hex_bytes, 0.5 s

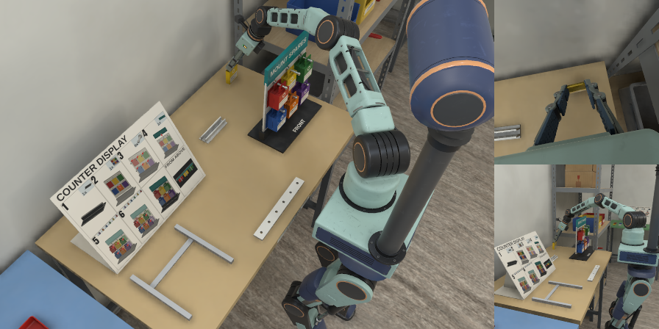R -45 1108 1368, -42 87 23, 48 0 88, 39. Base. Camera 2018, 0 79 62, 100 0 0

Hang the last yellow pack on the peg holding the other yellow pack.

8A77FA5DD7F47D3809C57800800800
